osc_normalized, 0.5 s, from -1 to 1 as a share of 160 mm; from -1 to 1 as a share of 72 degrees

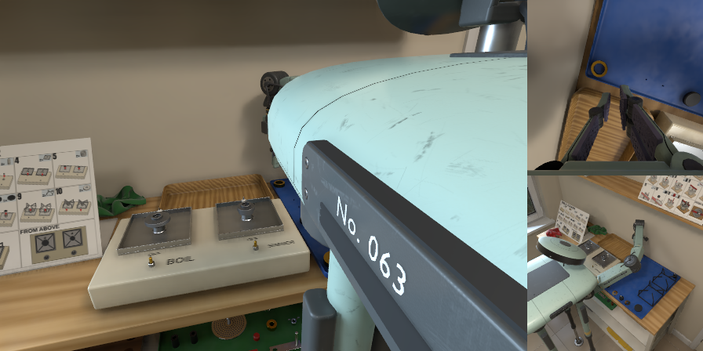R 802 64 119, -1 0 -100, -92 -40 0, 15. Base. Camera -74 233 443, 91 -13 -39, -15 -99 -4

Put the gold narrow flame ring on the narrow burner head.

[0.175, -0.090, -0.337, 0.000, 0.004, -0.237, 0.75, 0.000, 0.000, 0.000]
